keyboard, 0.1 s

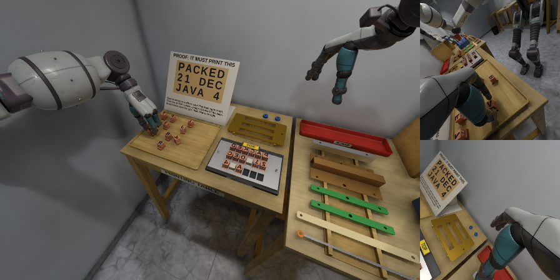R 343 237 459, 0 100 0, -5 0 100, 119, tips 21 -14 152, 30 130 154, 6 130 154. L -250 453 505, 0 100 0, -86 -1 52, 15, tips 21 -33 153, 23 -83 155, 9 -55 93. Base. Head -3 46. Camera 491, 0 72 70, 100 0 0

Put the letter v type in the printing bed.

L> x6 thumb 0 -1 0 index 0 1 0
